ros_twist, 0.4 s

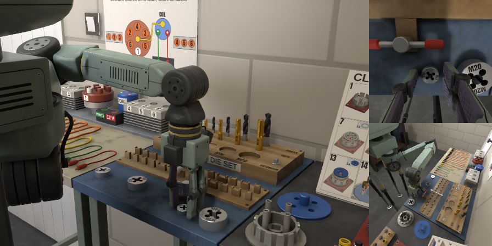R 512 -86 23, 0 0 -100, 1 -100 0, 42. Base. Camera -40 -521 416, 75 59 -30, 62 -78 1

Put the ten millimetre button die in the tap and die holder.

twist: {linear: {x: 0.000, y: 0.000, z: 0.000}, angular: {x: 0.00, y: 0.00, z: 0.00}}
gripper: {position: 0.018}
cmd_vel: {linear: {x: 0.000, y: 0.000}, angular: {z: 0.000}}
